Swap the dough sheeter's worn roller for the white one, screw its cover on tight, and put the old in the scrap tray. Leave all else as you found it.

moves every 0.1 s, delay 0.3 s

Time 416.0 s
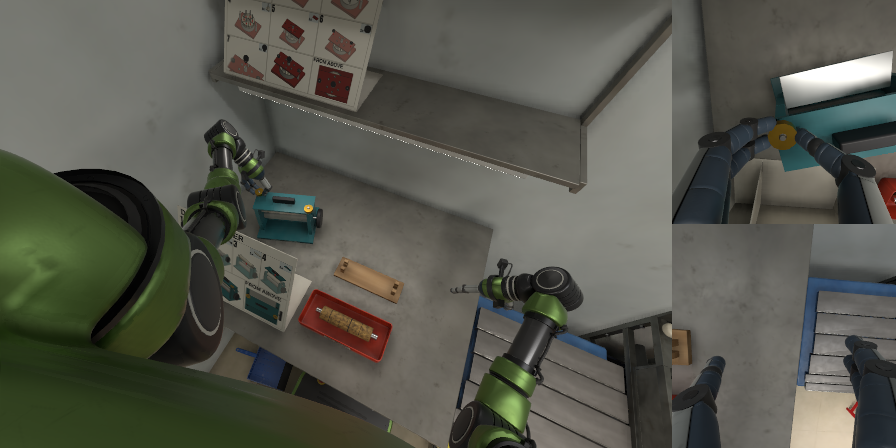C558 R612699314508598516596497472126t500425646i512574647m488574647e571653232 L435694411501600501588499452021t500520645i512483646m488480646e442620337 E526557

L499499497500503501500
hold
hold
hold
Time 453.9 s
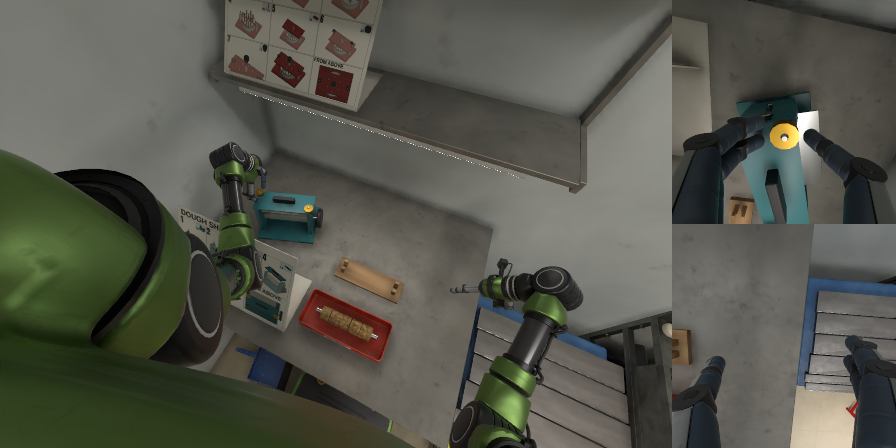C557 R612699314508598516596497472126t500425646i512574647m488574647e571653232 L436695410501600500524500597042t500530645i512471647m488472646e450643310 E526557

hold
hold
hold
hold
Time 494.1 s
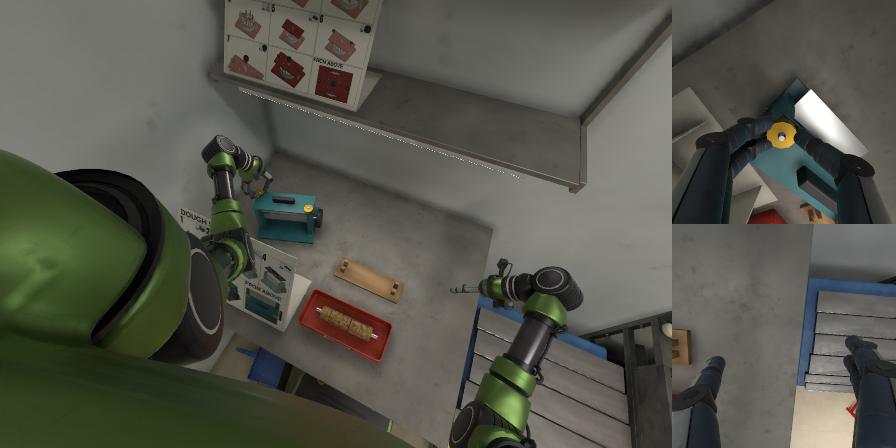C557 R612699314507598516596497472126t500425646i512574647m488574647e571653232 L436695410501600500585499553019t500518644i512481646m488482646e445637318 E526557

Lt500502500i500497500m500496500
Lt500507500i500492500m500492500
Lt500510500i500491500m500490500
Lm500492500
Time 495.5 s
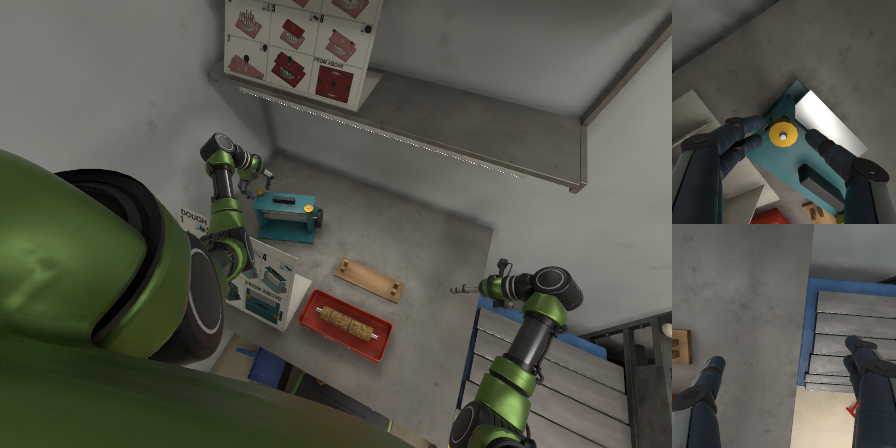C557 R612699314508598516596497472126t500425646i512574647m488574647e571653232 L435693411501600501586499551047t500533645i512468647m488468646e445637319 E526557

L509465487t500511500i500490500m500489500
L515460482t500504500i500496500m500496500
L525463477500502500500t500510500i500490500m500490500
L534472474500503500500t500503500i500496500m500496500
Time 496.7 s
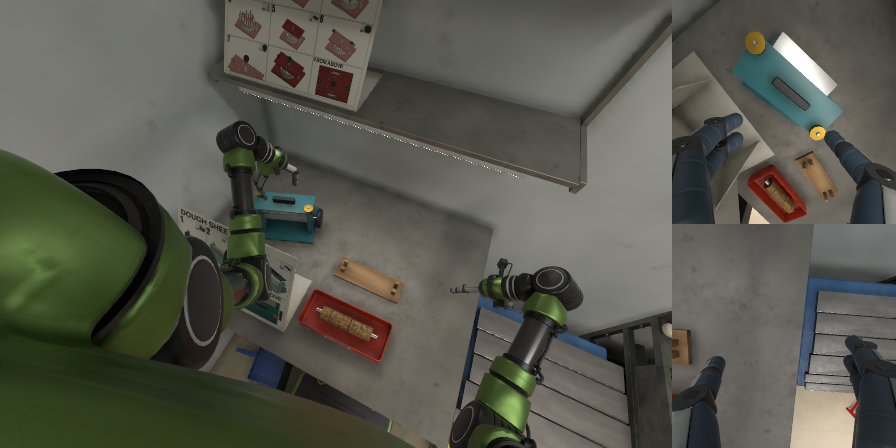C557 R612699314508598516596497472126t500425646i512574647m488574647e571653232 L464669391501600501590499544092t500555646i512446647m488446647e456647304 E526557

L550491470499504500500t500508500i500492500m500492500
L550491471499505499500t500505500m500495500
L550491471499505499500t500507500i500493500m500493500
L550492471500505499500
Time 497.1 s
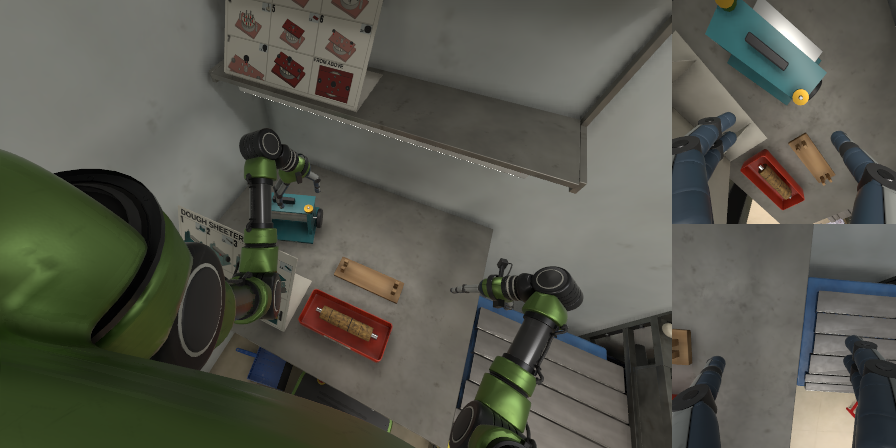C557 R612699314508598516596497472126t500425646i512574647m488574647e571653232 L478667382500600501591499540105t500562646i512439647m488439647e460649299 E526557

L550491471500504500500t500506500i500494500m500494500
L549491471500504500500t500505500m500496500
L541492474500504500500t500505500i500496500m500496500
L532494480500503499500
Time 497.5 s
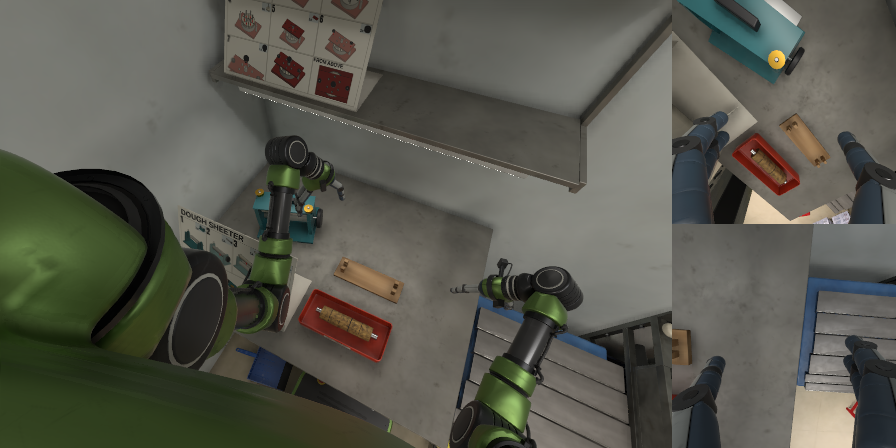C557 R612699314508598516596497472126t500425646i512574647m488574647e571653232 L498664372501600501594499535123t500571646i512430647m488430647e466651292 E526557

L518496488500502499500t500501500
L508498494
hold
hold
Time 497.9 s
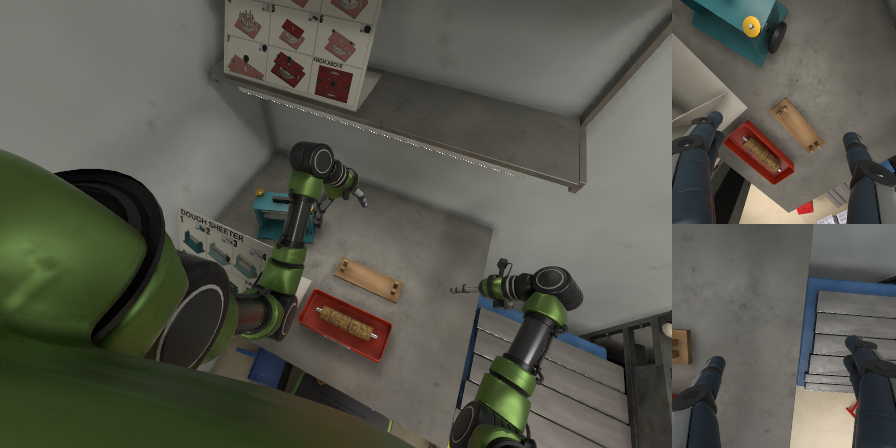C557 R612699314507598516596497472126t500425646i512574647m488574647e571653233 L510661365500600501595499531126t500576646i512426647m488426647e468651290 E526557

hold
hold
hold
hold
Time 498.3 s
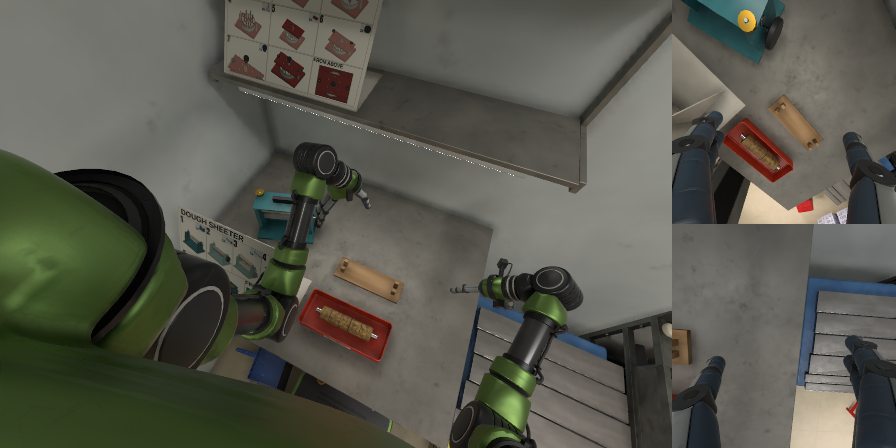C557 R612699314508598516596497472126t500425646i512574647m488574647e571653232 L510661364501600501595499531126t500575646i512426647m488426647e469651290 E526557

hold
hold
hold
hold
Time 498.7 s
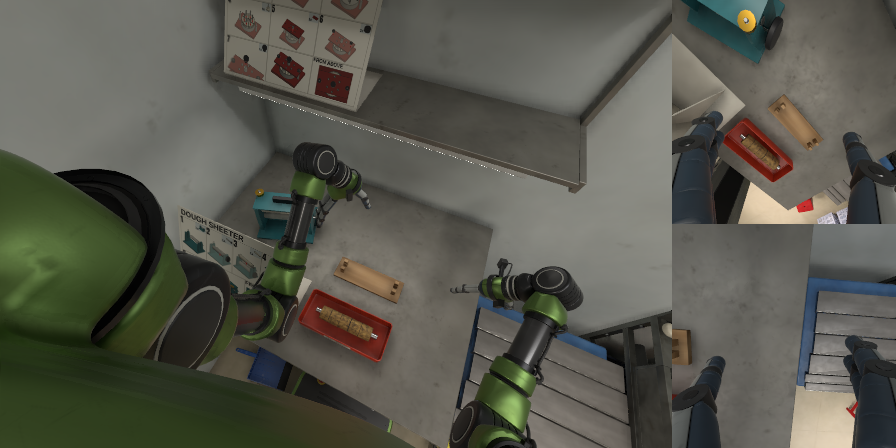C557 R612699314507598516596497472126t500425646i512574647m488574647e571653233 L510661364501600501595499531126t500575646i512426647m488426647e469651290 E526557

hold
hold
hold
hold
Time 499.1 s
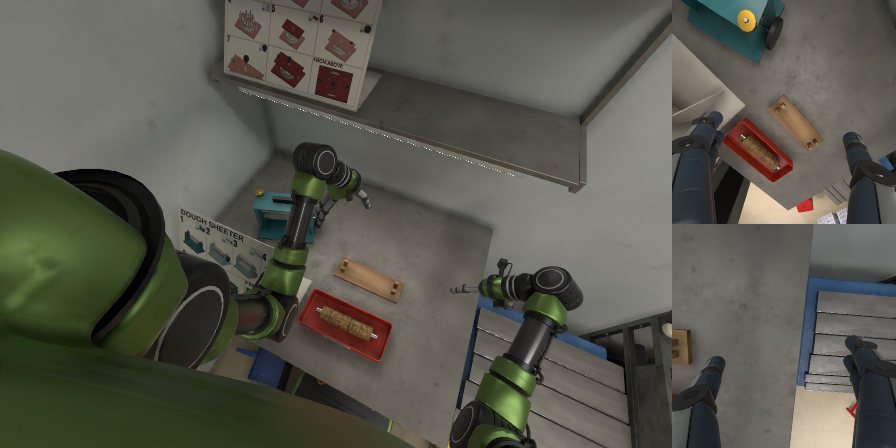C557 R612699314507598516596497472126t500425646i512574647m488574647e571653233 L510661364501600501595499531126t500575646i512426647m488426647e469651290 E526557

done
